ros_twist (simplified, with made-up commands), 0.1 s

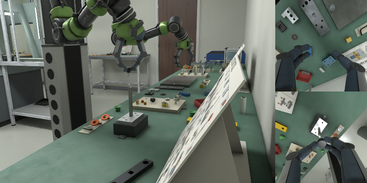R 574 -303 228, -11 2 -99, -66 -75 6, 15, tips 0 -17 144, 12 15 146, -12 15 146. L 501 348 165, 0 0 -100, 50 87 0, 60, tips 0 39 146, 12 -38 146, -12 -38 146. Base. Camera 1011 -900 313, -55 81 -23, 83 56 -3

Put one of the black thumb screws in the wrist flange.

right_twist: {linear: {x: 0.004, y: -0.022, z: -0.225}, angular: {x: -0.01, y: -0.03, z: -0.05}}
right_gripper: {position: 0.000}
right_thumb: {thumb_x: 0.000, thumb_y: 0.000, thumb_z: 0.000}
right_index: {index_x: 0.000, index_y: 0.000, index_z: 0.000}
right_middle: {middle_x: 0.000, middle_y: 0.000, middle_z: 0.000}
left_twist: {linear: {x: 0.000, y: 0.000, z: 0.000}, angular: {x: 0.00, y: 0.00, z: 0.00}}
left_gripper: {position: 0.060}
left_thumb: {thumb_x: 0.000, thumb_y: 0.000, thumb_z: 0.000}
left_index: {index_x: 0.000, index_y: 0.000, index_z: 0.000}
left_middle: {middle_x: 0.000, middle_y: 0.000, middle_z: 0.000}
cmd_vel: {linear: {x: 0.000, y: 0.000}, angular: {z: 0.00}}
